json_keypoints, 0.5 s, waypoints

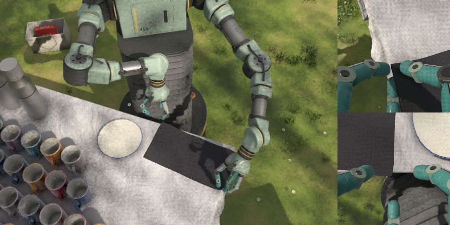R 402 -40 120, 18 -10 -98, -86 -50 -10, 59, tips 0 -38 147, 33 19 147, -33 19 147. L 727 166 22, 45 -57 -69, -47 -81 36, 14, tips 0 18 143, 12 -7 142, -12 -7 142. Camera 1193 -54 1278, -56 4 -83, 15 99 -5
{"right": {"points": [380.3, -27.5, 237.1, 435.8, -19.7, 123.8, 367.9, -59.7, 115.5], "thumb": [0.0, -37.6, 146.6], "index": [32.6, 18.6, 146.7], "middle": [-32.7, 18.8, 146.5]}, "left": {"points": [673.8, 233.7, 105.5, 719.1, 151.9, 28.4, 735.3, 179.7, 16.1], "thumb": [0.0, 18.0, 143.4], "index": [11.8, -7.1, 142.4], "middle": [-12.0, -6.9, 142.4]}}

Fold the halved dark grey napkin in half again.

{"right": {"points": [380.1, -27.5, 237.0, 435.9, -19.7, 123.9, 367.8, -59.9, 115.5], "thumb": [0.0, -38.1, 146.6], "index": [32.7, 18.7, 146.7], "middle": [-32.5, 19.0, 146.4]}, "left": {"points": [665.9, 229.4, 113.1, 712.5, 149.9, 35.0, 725.9, 172.9, 24.7], "thumb": [0.0, 12.4, 142.8], "index": [6.0, -3.6, 141.0], "middle": [-6.1, -3.5, 141.0]}}
